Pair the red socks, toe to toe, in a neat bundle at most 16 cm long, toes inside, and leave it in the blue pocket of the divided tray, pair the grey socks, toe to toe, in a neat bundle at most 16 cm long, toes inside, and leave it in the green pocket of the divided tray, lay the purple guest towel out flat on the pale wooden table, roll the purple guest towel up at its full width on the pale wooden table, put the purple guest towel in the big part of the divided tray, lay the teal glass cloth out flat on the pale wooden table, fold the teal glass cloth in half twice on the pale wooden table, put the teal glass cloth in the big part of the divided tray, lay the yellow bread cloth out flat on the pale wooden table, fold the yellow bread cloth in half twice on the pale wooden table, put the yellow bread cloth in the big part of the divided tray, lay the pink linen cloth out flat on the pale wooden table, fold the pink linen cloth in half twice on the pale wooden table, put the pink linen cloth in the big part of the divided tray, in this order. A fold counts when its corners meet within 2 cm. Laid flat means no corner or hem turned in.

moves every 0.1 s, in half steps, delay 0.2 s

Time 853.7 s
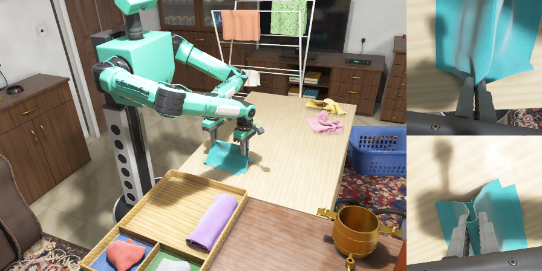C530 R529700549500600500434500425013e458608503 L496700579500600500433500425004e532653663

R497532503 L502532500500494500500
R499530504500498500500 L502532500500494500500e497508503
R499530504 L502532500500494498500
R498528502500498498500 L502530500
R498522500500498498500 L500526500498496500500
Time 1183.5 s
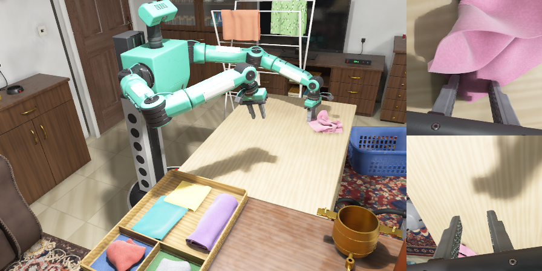C530 R544654547529595509414521547034e443620511 L637717649500600500429500430041e563635701

L495502503
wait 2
L497504503500500500490
L496504501500500500490
hold
L496504501500500500503
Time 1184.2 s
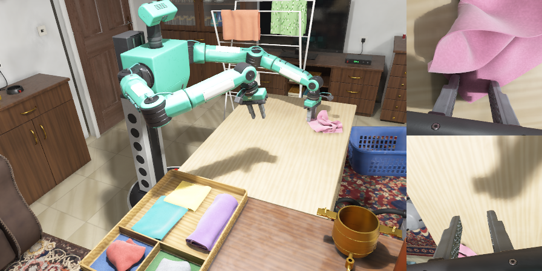C530 R544654547529595509414521547034e443620511 L637717649501600499429500430031e563635701

L497504503500500500496
hold
hold
hold
hold
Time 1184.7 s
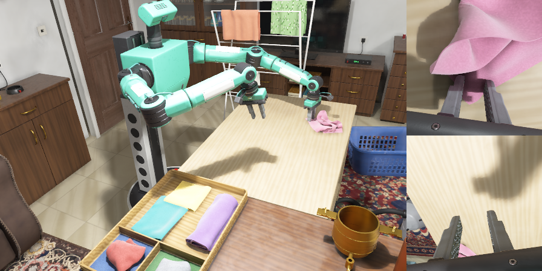C530 R544654547529595509414521547034e443620511 L636717649501600499429500430027e563635701

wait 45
L496502501500500500490
L496504501500500500490
L497504503500500500490
L497504503500500500503
L497504503500500500496
hold
hold
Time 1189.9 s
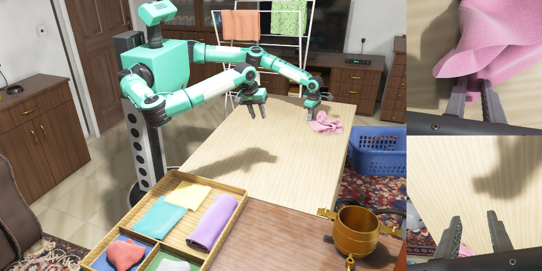C530 R544654547529595509414521547034e443620511 L636717649501600499429500430020e563635701

hold
L497504503500502500490
hold
hold
L498502502502500500497
L498504502
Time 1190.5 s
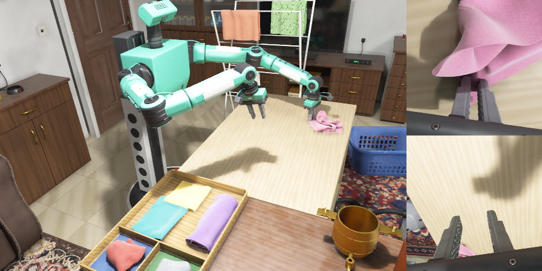C530 R544654547529595509414521547034e443620511 L636717649501600499428500430011e563635702

L496504501500500500503
L496504501500500500495
hold
hold
hold
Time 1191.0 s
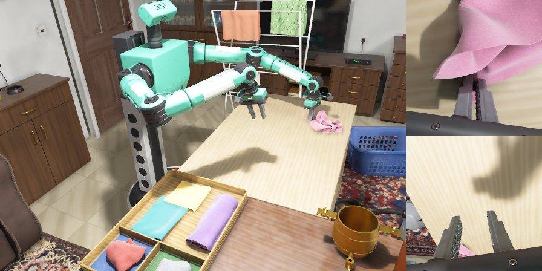C530 R544654547529595509414521547034e443620512 L637717649501600500428500430000e563635701

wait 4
L498498500
hold
hold
hold
L497498503
L497498503500500500514
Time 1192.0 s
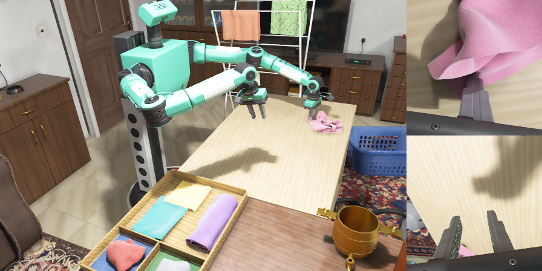C530 R544654547529595509414521547034e443620511 L637717649501600500428501430000e563635701

L496498501500500500510
L496498501
hold
L496498501500500500510
hold
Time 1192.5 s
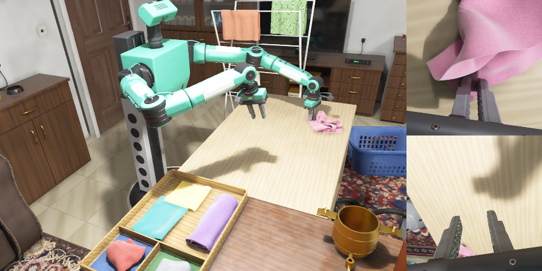C530 R544654547529595509414521547034e443620511 L637717649501600500428501430010e563635701

hold
hold
L498498502500500500510
hold
L496498501500500498508
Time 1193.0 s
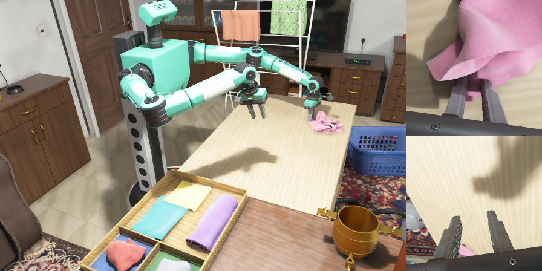C530 R544654547529595509414521547034e443620511 L637717649500600500428500430030e563635701

hold
L497498503500500500500
hold
hold
hold
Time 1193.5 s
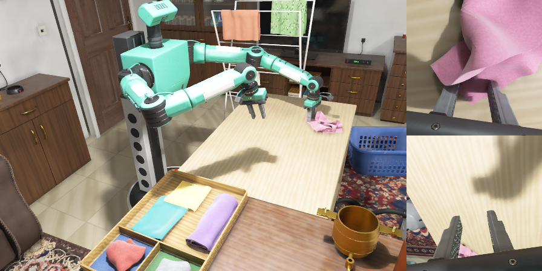C530 R544654547529595509414521547034e443620511 L637717649501600500428500430038e563635701

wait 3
L497492503500500500504
L497486503498498500500
L497482503498494500500
L497480503500486500500
L496482501500476500500
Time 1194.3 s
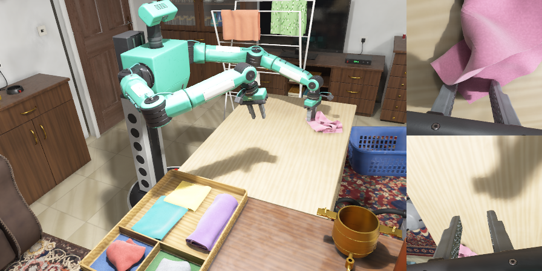C530 R544654547529595509414521547034e443620511 L637715649500600499429500430042e563634702

L496488499500470500500
L496492499500466500500
L493492497500464500505
L493492497500464500500
L495492495500464500500
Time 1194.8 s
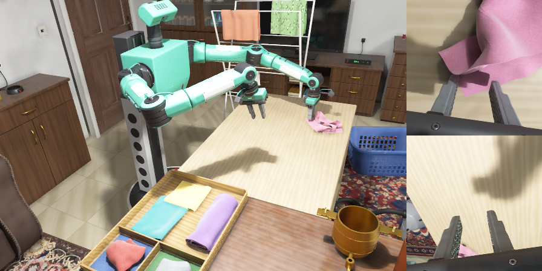C530 R544654547529595509414521547034e443620511 L636713649500600500448500415042e564633703

L495494495500464500500
L492496493500466500500e499496488
Re504502501 L491496494500466500500e497494488
L492494493500466500500
L493494495500472500503
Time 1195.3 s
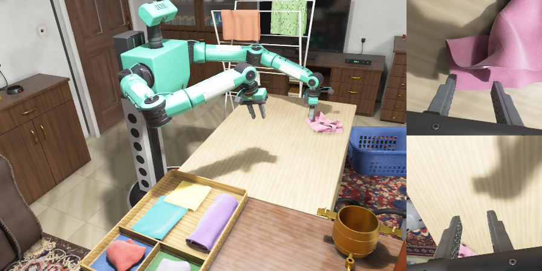C530 R544654547529595509414521547034e443621512 L635712648500600500478500403047e564631703

L493502497500480500500
L496498499500488498496
hold
hold
hold
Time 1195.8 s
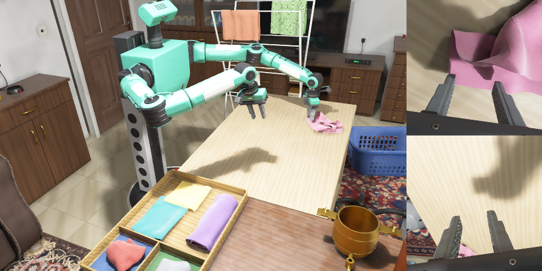C530 R544654547529595509414521547034e443620511 L634711646501600500497500400046e564631703

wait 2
L496500501
L494502499500500500504
L492506500500500500503
L492508500
L492508502
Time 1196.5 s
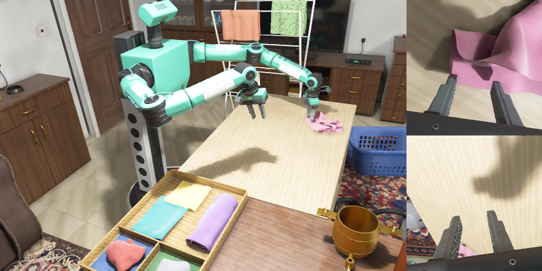C530 R544654547529595509414521547034e443620511 L634712646501600500497500400050e564631703

L494508501
L496508501
L498508500500502502500
L500508500
L498508500500500500500
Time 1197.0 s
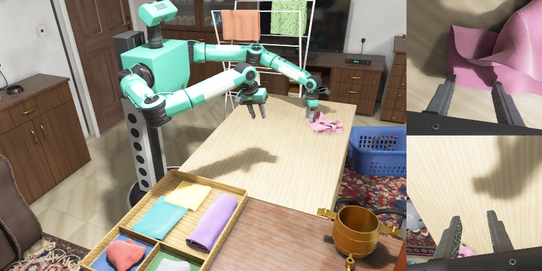C530 R544654547529595509414521547034e443620511 L633715646501600500497500400049e563633703

L498508502
L497506505
L498504502
L498498500
hold
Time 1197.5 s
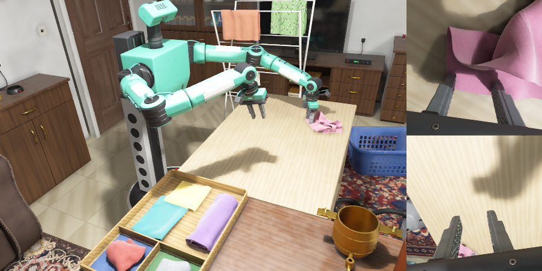C530 R544654547529595509414521547034e443620511 L633717646500600500496500400049e563634702

hold
hold
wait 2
L497498503
L497500503
L498502502
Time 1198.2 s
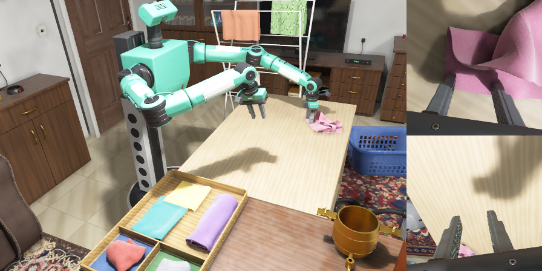C530 R544654547529595509414521547034e443620511 L633717646500600500496500400049e563634702

L498502502
hold
L497504503
L497504503500500500492
hold
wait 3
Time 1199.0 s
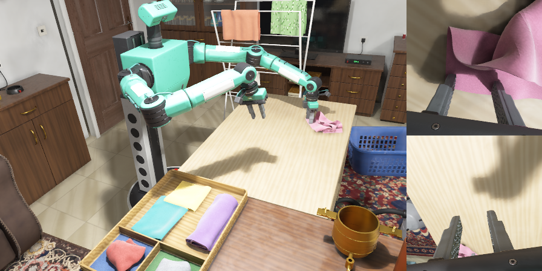C530 R544654547529595509414521547034e443620512 L633717646500600500496500400049e563634702

hold
L497502503500500500494
hold
L498504502
hold
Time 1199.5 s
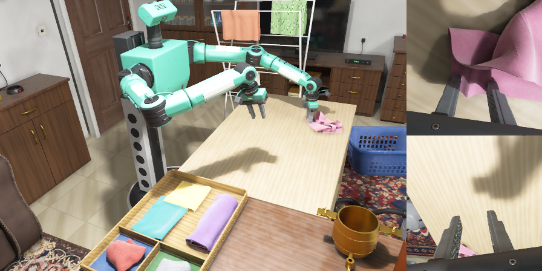C530 R544654547529595509414521547034e443620512 L633717646500600500496500400035e563634702

L496504501500500500494
hold
hold
hold
L497502503500500500493
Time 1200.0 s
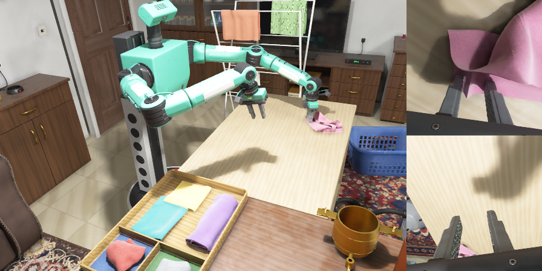C530 R544654547529595509414521547034e443620512 L633717646500600500496500400029e563634702

hold
L497504503500500500503
hold
L498504500500500500490
L498504500500500502490
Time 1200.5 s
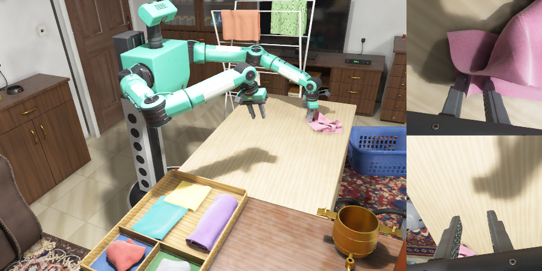C530 R544654547529595509414521547034e443620512 L633717646501600500497500400025e563634702

L496504501500500502503
hold
L497504503500500500491
L497504503500500500491
hold
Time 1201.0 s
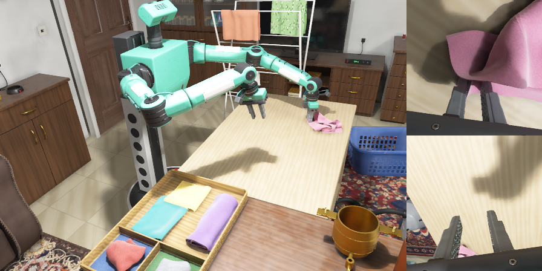C530 R544654547529595509414521547034e443620512 L633717646500600500496500400011e563634702

L496502501500500500503
L496504501500500500497
hold
hold
L496502501500500500504
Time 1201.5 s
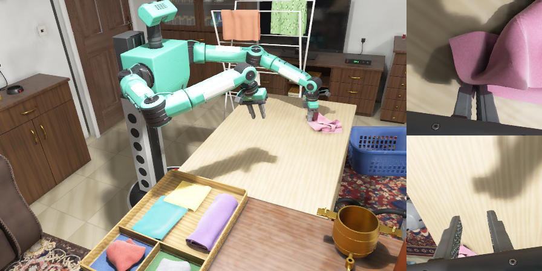C530 R544654547529595509414521547034e443620512 L633717646500600500497500400005e563634702

L496504501500500500495
hold
hold
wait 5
R492502502503498497500 L492486502
R484504501509498492500 L490466502
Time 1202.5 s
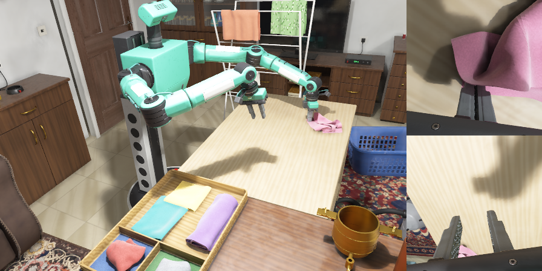C530 R544654547529595509414521547034e443620512 L633717646500600500497500400002e563634702

R475508505516496488500 L486436503
R470510511521494485500 L482418502500502500500
R469514517521494485500e471526490 L478412501500506498500e501450524
R474516522521494485500e456534487 L475416497500510498500e499450525
R477516527521494485500 L469416498500512498500e498450527
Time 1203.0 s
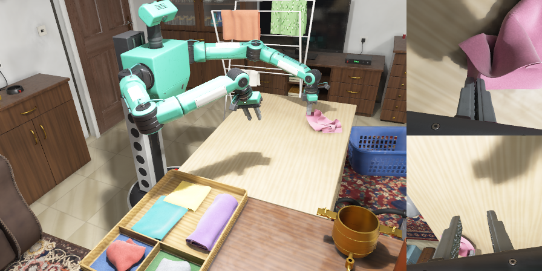C530 R538656549537590523415523547034e432626507 L630702646501600500495500400002e564624710

R477518527521496485500 L465416501500512498500e495454534
R477514527521496485500 L457414501499512496500e493454536
R477514527521494485504 L451414498499512496500e493454532
R480516529521494485500 L448420497500512498500e491460526
R484514530521494485500 L452422494500512498500e492462522
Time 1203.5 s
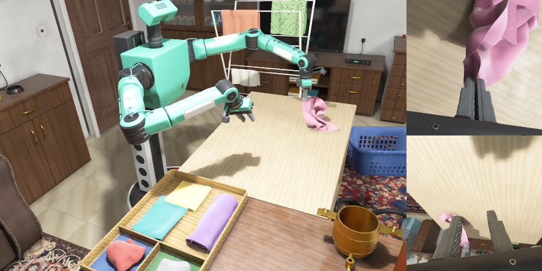C530 R533661556547578541416526547036e421635505 L621681646505600499484500401002e563611721

R483516528522494487497 L450432494500512498500e492468520
R485516528520494488500 L446438495500512498500e490470521
R485516528514496491500 L444444498500510498500e490474519
R486512530511498494500 L444446496500510500500e491474514
R486512532511498494500 L443448494500510500500
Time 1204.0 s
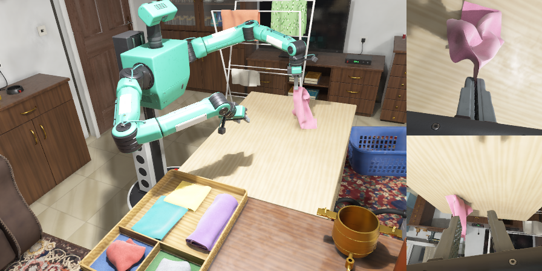C530 R529666563553565555416527548035e413643505 L607663644507600498474500403002e560602728

R486514530511498494500 L439450491500510500500
R485516528511500494500 L434450489500508500500
R487512527509500494500 L430450488500510500500
R488510529509498494500 L426452487500510500500
R488510531511498494500 L421454486500510500500e490472500
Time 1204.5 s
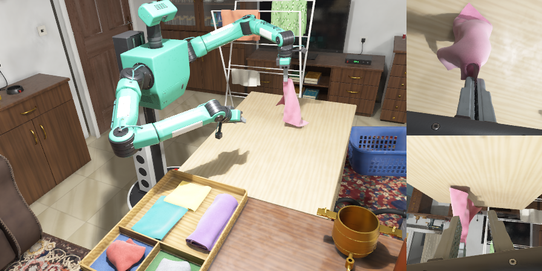C530 R526669570556556561418527550035e409647506 L592650642507600497466500406002e557595732

R488512531511498494500 L417458487500510500500
R491512533511498494500 L414462488500510500500
R493512534509498494500 L413464486500510500500
R493512534509498494500 L415466485500510502500
R493510534509498494500 L413468484500510502500e493472485
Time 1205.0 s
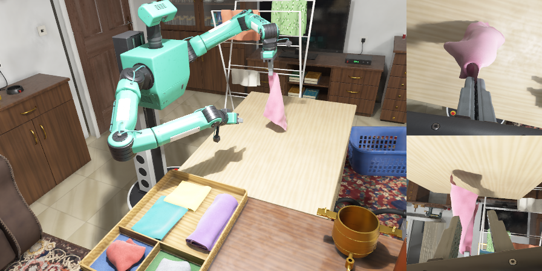C530 R524673578557547567418527551035e407652507 L570640638508600496458500409002e555589733

R493508534511500494500 L411470484500508500500
R492504530509500494500 L424478488500506500500
R492504522 L441488492500506500500
R496500511502498498500 L469494496
hold
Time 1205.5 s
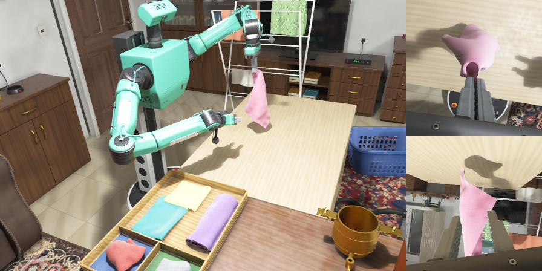C530 R523675586559539571419527552035e406656508 L551634634508600496452500412002e553583729

L498498502
hold
hold
hold
R499498504
